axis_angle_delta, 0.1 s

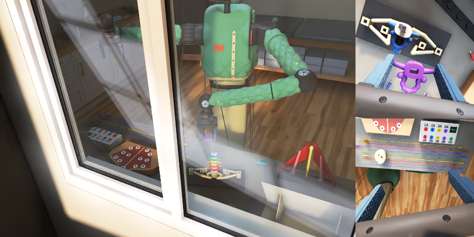R 443 -640 1391, 0 0 -100, 0 -100 0, 110. L 693 -52 1021, 26 4 -96, 20 -98 2, 69. Base. Camera 2169 186 2097, -82 -22 -53, -22 97 -7

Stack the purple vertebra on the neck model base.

right position: 0.0 0.0 0.0; rotation: -0.81 -0.58 0.06 0.1
left position: 3.0 2.2 2.4; rotation: 0.03 0.14 -0.99 7.7; gripper: 5.9
base: 0.0 0.0 0.0
